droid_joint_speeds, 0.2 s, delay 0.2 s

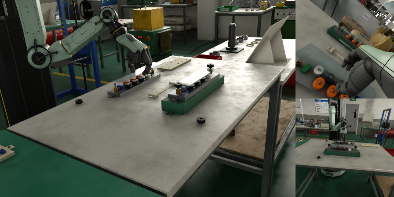R joints -49 -6 126 -25 -91 37, 409 265 75, 2 0 -100, 100 9 2, 50, tips 19 20 148, 31 90 150, 8 90 150, -13 51 67. Torso joints 655. Base. Camera 1269 -639 435, -63 69 -37, 76 65 -6

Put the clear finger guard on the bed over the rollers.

[-0.07, -0.06, 0.00, -0.03, 0.02, 0.07, 0.69, 0.000, 0.000, 0.000, 0.000, 0.000, 0.000, 0.000, 0.000, 0.000, 0.000, 0.000, 0.000, 0.000, 0.000, 0.000, 0.00]
